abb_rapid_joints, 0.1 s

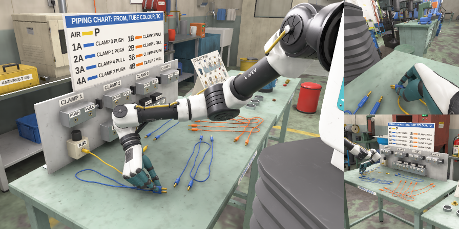R joints 8 47 73 96 -103 -53, 288 -388 25, -54 35 -76, 53 85 1, 0, tips 15 36 125, 16 56 126, 6 45 64, -10 42 56, -22 42 51. Torso joints 389. Base. Camera 430 251 528, -27 -88 -38, -96 29 1
MoveAbsJ [8.0,46.7,72.6,96.2,-103.3,-52.8], vmax, fine, tool0;
g_MoveTo 0.0;
Set_thumb [15.0,36.0,124.6];
Set_index [16.1,55.9,125.7];
Set_middle [6.2,44.6,63.5];
Set_ring [-10.2,42.2,56.3];
Set_little [-21.7,41.8,51.2];
Set_torso [388.8];
Set_base [0.0,0.0,0.0];

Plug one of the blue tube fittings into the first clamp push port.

MoveAbsJ [7.9,46.7,72.6,96.1,-103.1,-52.8], vmax, fine, tool0;
Set_thumb [19.2,64.9,111.6];
Set_index [21.8,28.0,111.6];
Set_middle [6.2,44.0,63.7];
Set_ring [-10.0,42.1,56.3];
Set_little [-21.1,41.1,51.8];
